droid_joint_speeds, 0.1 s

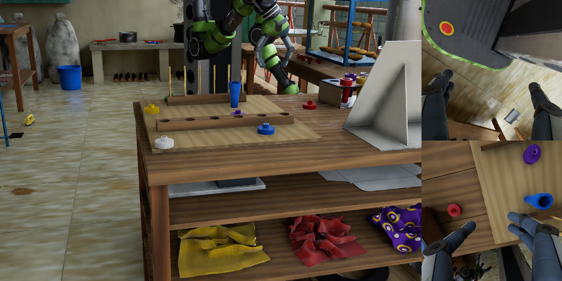R joints 0 2 130 31 -104 133, 462 -179 953, 7 -7 -99, -51 -86 2, 55, tips 0 -37 145, 12 36 147, -12 36 147. L joints 21 -19 60 -1 -105 -1, 37 206 525, -38 -14 -91, -86 -31 41, 126, tips 0 75 145, 12 -74 147, -12 -74 146. Torso joints 608. Base. Camera 1486 -1169 1179, -76 55 -33, 58 81 1

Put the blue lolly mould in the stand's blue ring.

[0.67, -0.27, 0.11, 0.05, 0.12, -0.11, 0.56, 0.000, 0.000, 0.000, 0.000, 0.000, 0.000, 0.000, 0.000, 0.000, 0.00, 0.00, 0.00, 0.00, 0.00, 0.00, 0.00, 0.000, 0.000, 0.000, 0.000, 0.000, 0.000, 0.000, 0.000, 0.000, 0.000, 0.000, 0.000, 0.00]
